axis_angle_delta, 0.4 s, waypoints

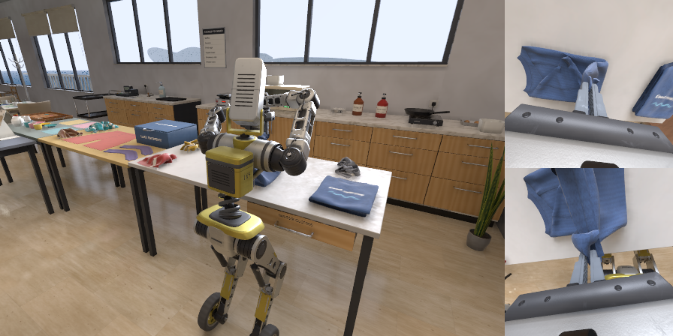R 280 144 1070, -1 16 -99, 7 -98 -16, 7. L 497 171 1072, 1 -11 -99, 7 -99 11, 5. Base. Camera -812 -612 1448, 77 52 -37, 56 -83 1

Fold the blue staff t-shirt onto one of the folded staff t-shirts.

right position: -0.2 2.0 -1.1; rotation: 1.00 0.05 0.00 4.4; gripper: 0.8
left position: -0.3 2.0 -1.2; rotation: 0.93 0.17 0.34 0.5; gripper: 0.2
